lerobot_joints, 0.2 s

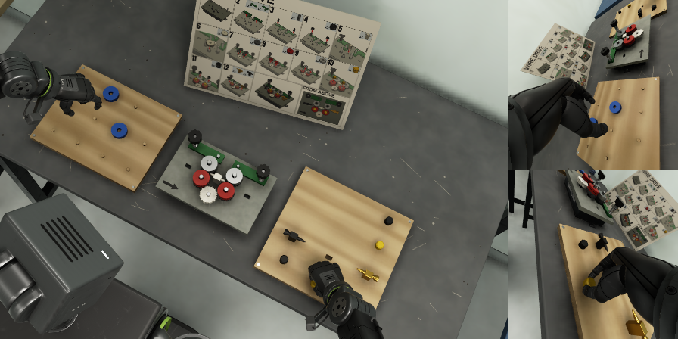R joints 87 86 -130 110 106 -15 -44, 378 -349 15, 1 2 -100, 72 70 2, 6, tips 12 25 104, 13 52 105, 6 37 57, -8 34 51, -18 33 46. L joints 76 81 -90 118 87 -42 -9, 449 276 148, 0 0 -100, -71 70 0, 28, tips 12 -12 104, 12 -67 105, 5 -37 62, -8 -34 55, -18 -33 50. Torso joints 809. Base. Camera 34 -251 1396, 35 10 -93, 46 -89 8
{"right_j1.pos": 87.3, "right_j2.pos": 86.2, "right_j3.pos": -130.5, "right_j4.pos": 110.1, "right_j5.pos": 105.7, "right_j6.pos": -15.3, "right_j7.pos": -43.5, "right_grip.pos": 8, "right_thumb_x.pos": 12.4, "right_thumb_y.pos": 25.2, "right_thumb_z.pos": 103.9, "right_index_x.pos": 12.9, "right_index_y.pos": 51.8, "right_index_z.pos": 105.3, "right_middle_x.pos": 5.6, "right_middle_y.pos": 36.7, "right_middle_z.pos": 56.7, "right_ring_x.pos": -8.3, "right_ring_y.pos": 33.5, "right_ring_z.pos": 50.7, "right_little_x.pos": -17.7, "right_little_y.pos": 32.8, "right_little_z.pos": 46.0, "left_j1.pos": 75.6, "left_j2.pos": 80.7, "left_j3.pos": -89.8, "left_j4.pos": 118.3, "left_j5.pos": 87.0, "left_j6.pos": -41.9, "left_j7.pos": -9.2, "left_grip.pos": 34, "left_thumb_x.pos": 12.4, "left_thumb_y.pos": -11.5, "left_thumb_z.pos": 104.4, "left_index_x.pos": 12.5, "left_index_y.pos": -67.0, "left_index_z.pos": 105.4, "left_middle_x.pos": 5.2, "left_middle_y.pos": -36.5, "left_middle_z.pos": 62.2, "left_ring_x.pos": -8.3, "left_ring_y.pos": -33.9, "left_ring_z.pos": 55.2, "left_little_x.pos": -17.9, "left_little_y.pos": -32.8, "left_little_z.pos": 49.9, "t1.pos": 808.8, "forward.pos": 0.0, "left.pos": 0.0, "turn_left.pos": 0.0}

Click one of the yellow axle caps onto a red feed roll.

{"right_j1.pos": 87.7, "right_j2.pos": 86.5, "right_j3.pos": -130.4, "right_j4.pos": 110.5, "right_j5.pos": 105.0, "right_j6.pos": -15.7, "right_j7.pos": -42.8, "right_grip.pos": 0, "right_thumb_x.pos": 13.4, "right_thumb_y.pos": 34.2, "right_thumb_z.pos": 101.9, "right_index_x.pos": 13.9, "right_index_y.pos": 43.4, "right_index_z.pos": 102.7, "right_middle_x.pos": 5.6, "right_middle_y.pos": 36.7, "right_middle_z.pos": 54.7, "right_ring_x.pos": -8.3, "right_ring_y.pos": 33.6, "right_ring_z.pos": 49.3, "right_little_x.pos": -17.4, "right_little_y.pos": 32.8, "right_little_z.pos": 44.8, "left_j1.pos": 75.6, "left_j2.pos": 80.7, "left_j3.pos": -89.8, "left_j4.pos": 118.3, "left_j5.pos": 87.0, "left_j6.pos": -41.9, "left_j7.pos": -9.2, "left_grip.pos": 35, "left_thumb_x.pos": 12.4, "left_thumb_y.pos": -11.4, "left_thumb_z.pos": 104.4, "left_index_x.pos": 12.5, "left_index_y.pos": -66.8, "left_index_z.pos": 105.4, "left_middle_x.pos": 5.2, "left_middle_y.pos": -36.5, "left_middle_z.pos": 62.3, "left_ring_x.pos": -8.3, "left_ring_y.pos": -33.8, "left_ring_z.pos": 54.6, "left_little_x.pos": -17.4, "left_little_y.pos": -32.9, "left_little_z.pos": 49.3, "t1.pos": 808.8, "forward.pos": 0.1, "left.pos": 0.0, "turn_left.pos": 0.0}
